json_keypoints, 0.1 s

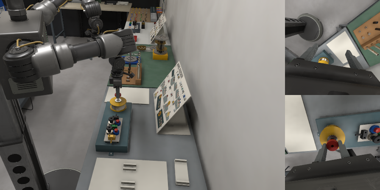R 461 34 1000, 0 0 -100, -23 -97 0, 37. L 399 294 1137, 0 0 -100, 95 32 0, 90. Camera 211 -1031 1705, 30 78 -54, 94 -33 4
{"right": {"points": [461.0, 34.4, 1119.9, 467.7, 61.5, 999.8, 455.0, 6.3, 1000.0]}, "left": {"points": [399.6, 294.0, 1257.4, 451.4, 311.9, 1137.3, 347.3, 276.1, 1137.5]}}

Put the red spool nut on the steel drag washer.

{"right": {"points": [461.2, 34.3, 1115.6, 467.6, 59.6, 995.5, 455.7, 8.1, 995.7]}, "left": {"points": [399.6, 294.1, 1257.3, 451.4, 312.1, 1137.2, 347.3, 276.3, 1137.4]}}
